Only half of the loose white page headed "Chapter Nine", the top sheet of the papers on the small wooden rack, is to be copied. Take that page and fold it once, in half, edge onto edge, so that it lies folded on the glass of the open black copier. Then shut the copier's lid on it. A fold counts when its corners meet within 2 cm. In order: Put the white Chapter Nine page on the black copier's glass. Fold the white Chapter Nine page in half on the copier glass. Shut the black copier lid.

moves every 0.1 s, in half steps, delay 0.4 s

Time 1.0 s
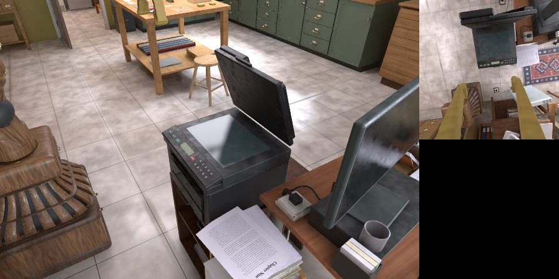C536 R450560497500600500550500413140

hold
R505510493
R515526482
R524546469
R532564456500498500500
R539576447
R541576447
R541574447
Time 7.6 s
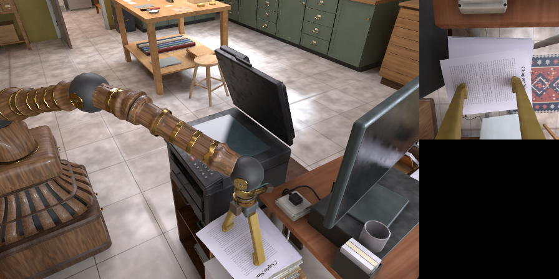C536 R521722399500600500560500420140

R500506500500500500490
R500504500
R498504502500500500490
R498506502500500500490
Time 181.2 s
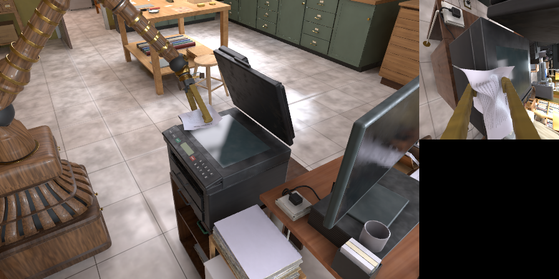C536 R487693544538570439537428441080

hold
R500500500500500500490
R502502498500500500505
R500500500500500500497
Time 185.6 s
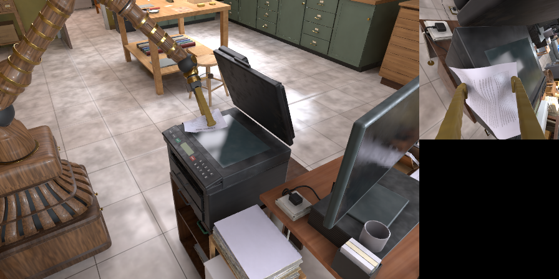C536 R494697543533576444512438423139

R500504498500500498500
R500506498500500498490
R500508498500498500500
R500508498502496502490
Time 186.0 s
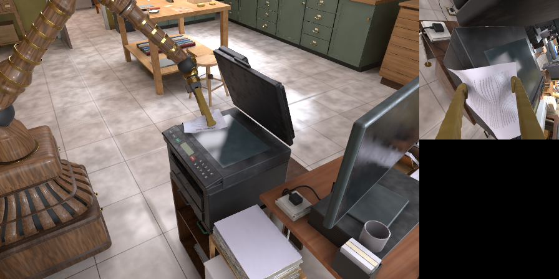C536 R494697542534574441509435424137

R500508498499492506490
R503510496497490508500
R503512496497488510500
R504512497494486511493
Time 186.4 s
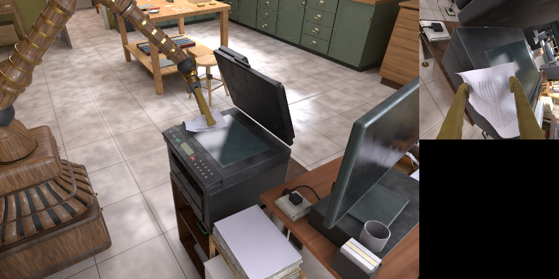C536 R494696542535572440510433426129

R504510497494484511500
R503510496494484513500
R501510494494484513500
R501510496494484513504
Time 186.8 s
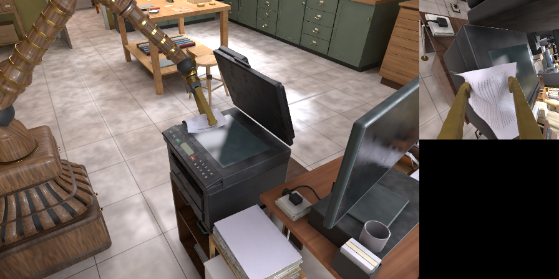C536 R494696543535571439520431431122

R501510496494484515500
R501510494494484515500
R499510494494486511500
R499508496497488510500
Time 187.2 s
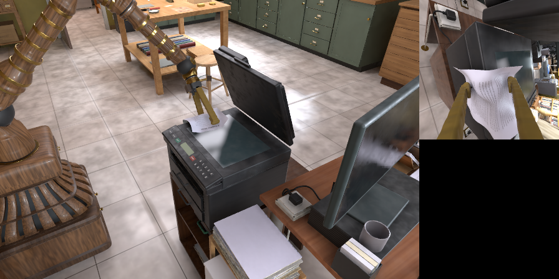C536 R494697543536571439534429438119

hold
R499506496501496506500
R499506496499498506497
R501508496
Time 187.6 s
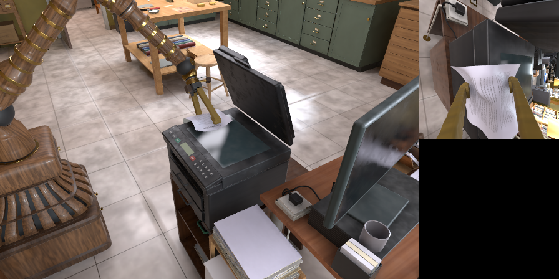C536 R494697542537570439546429447125

hold
R501508496502498502500
hold
hold
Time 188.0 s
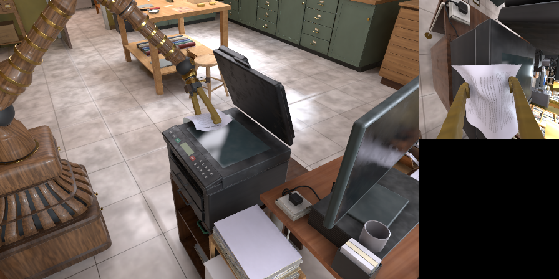C536 R494697542536570439548430448125

hold
hold
R500506498498500502500
R500504498494500499500
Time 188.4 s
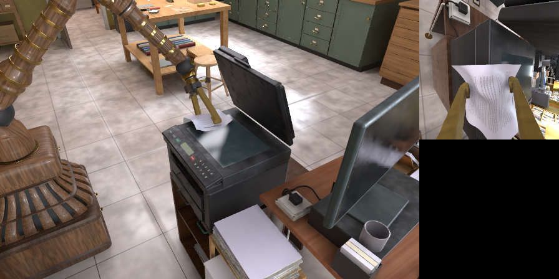C536 R494697542537570439548430448125

R500502500490498497500
R498500500487498494500
R498498500485500492500
R498496502483500492500
R498496502483500492500
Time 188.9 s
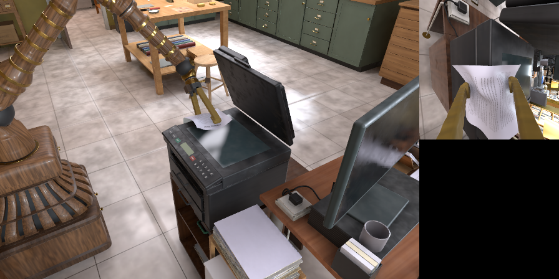C536 R494697543537568437547428450124

R500496502485498490500
R500496500
R502498498494500497500
hold
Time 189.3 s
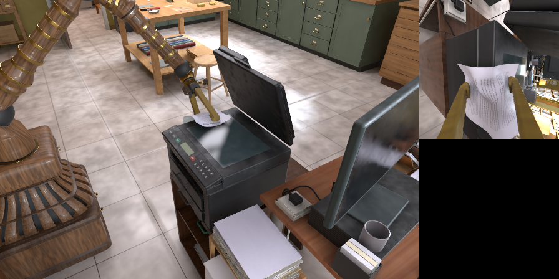C536 R493696544540560431544421457123

hold
hold
R503496496496498497504
R503494494495498495508
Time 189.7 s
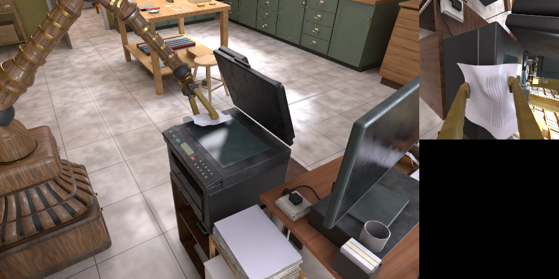C536 R492696545542555428541418461123

R503494494493500493500
R503494494493500495511
R505492493493500495500
R503494494493500495511
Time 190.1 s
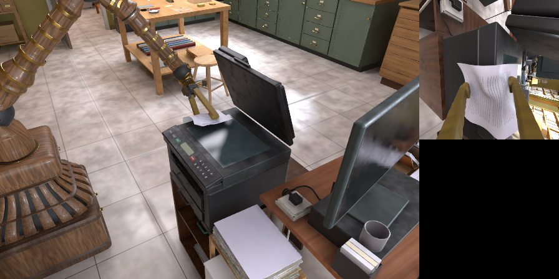C536 R492696545543554428541417462124

R500494498493500495500
R500494500493500493500
hold
hold
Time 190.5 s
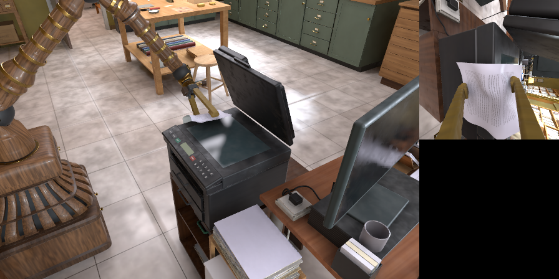C536 R493694544544551426538415464138

hold
R502500488508502499500
R502502482520506499500
R501502480523508497500
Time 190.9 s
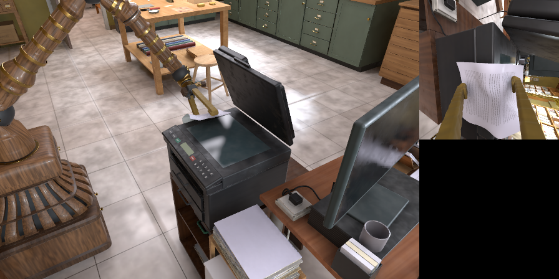C536 R492694544545547424536413467140

R500502482521508497500
R498502484519508496500
R498504486515508496500
R500506488514508498500
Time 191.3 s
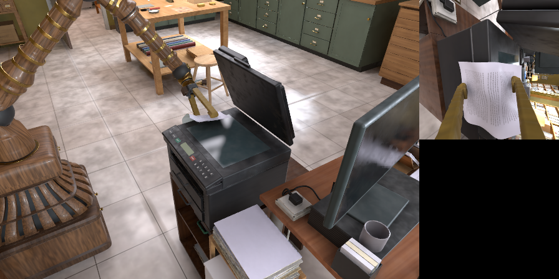C536 R492694542542555428534417456140

R501506490514506500500
R503506490512502504500
R503506490511500506500
R503504490509500505500
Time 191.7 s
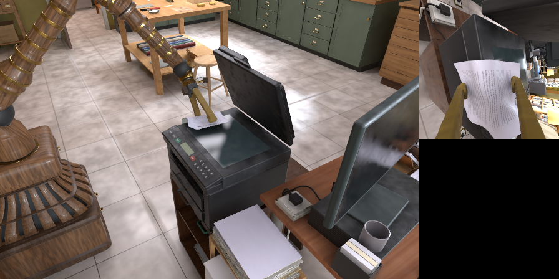C536 R491695540539565434530424442140

R505504493509502505500
R505504493507502505500
R505504495506500503500
R505502495506500503500
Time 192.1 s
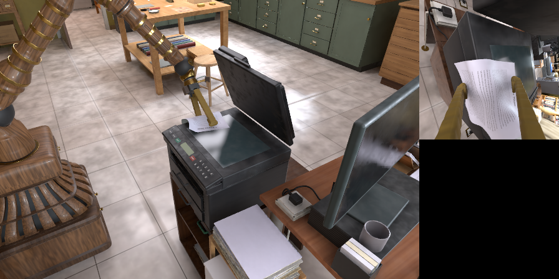C536 R492697538535573441532432434140

R503504494
R503506494504500503500
R503508494506500503500
hold
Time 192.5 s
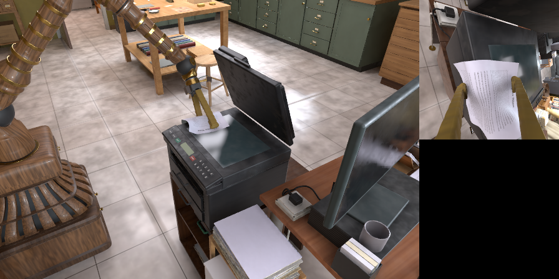C536 R492698538532578446534437430140

hold
hold
R503508494498500500500
R503506496494498497500
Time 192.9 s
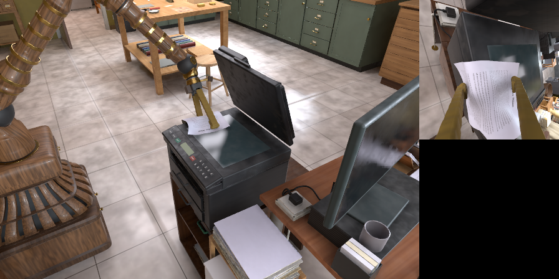C536 R493697537531579447535439429140

R503502496492498497500
R502498498490498497500
R502494498487498494500
R502494500485498494500
R500494500485500492500
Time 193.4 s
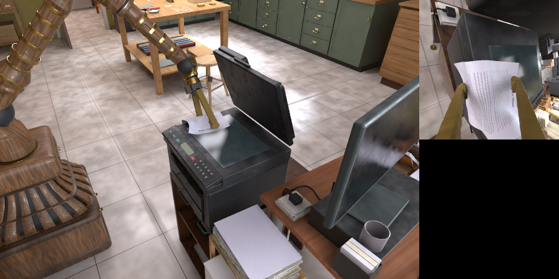C536 R493698538532578446535437430140

R498494500483500490500
R498494502483500490500
R498494502483502492500
R500492502483502492500
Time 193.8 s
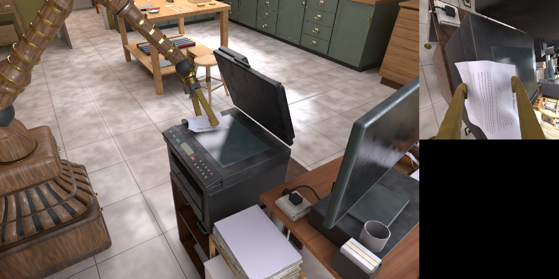C536 R493697538535573441535432436140

R500492502483500490500
R500494502483500490500
R500494502485500490500
R500494500487500492500
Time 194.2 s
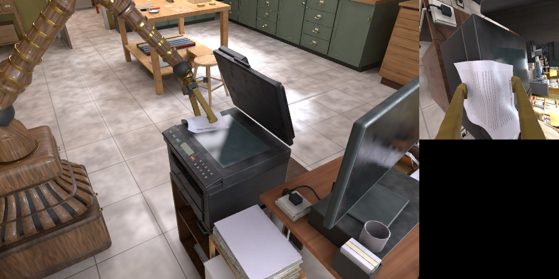C536 R492695540539564434531424443140

R500496500487500492491
hold
R503498496
hold
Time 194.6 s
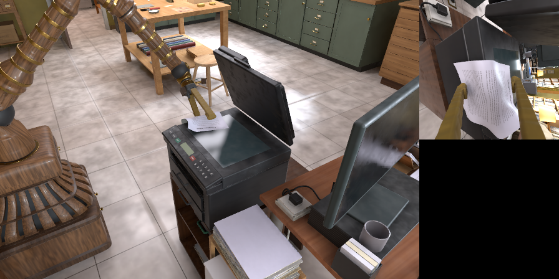C536 R491694541543555429526417451140

hold
hold
R505496493494502497494
R501498496489502492500
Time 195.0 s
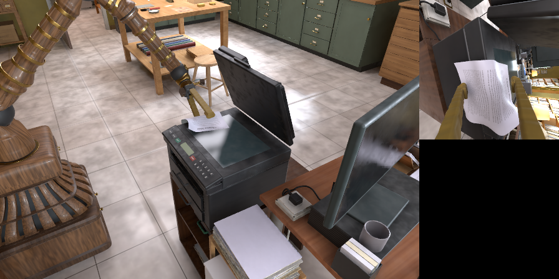C536 R490694542544552427524414454137

R500500498485500490493
R501502496
R503502492494500497494
R503504492498502498500
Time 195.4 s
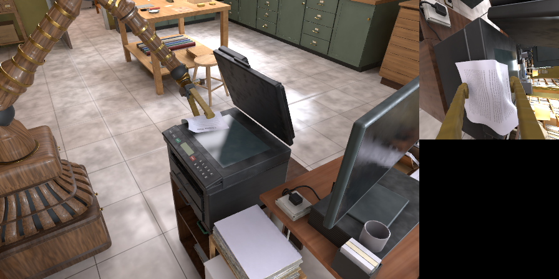C536 R490694543544552427525415454131

R503504490498502500495
R505504491498500500500
R505502491498500498494
R503504492498500500500
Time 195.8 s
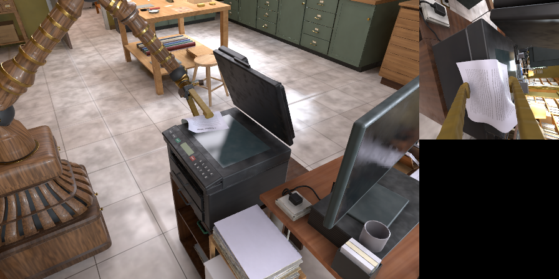C536 R490694544545548425522413457123

R503504490498500500494
R503502490498502500500
R503502490498502500495
R503504492498500500500
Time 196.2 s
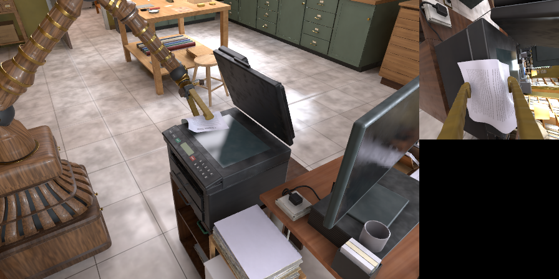C536 R489695544544551426523414454117

R505502491498500500493
R503502490500502500500
R503504490500502500492
R505504491500500500500
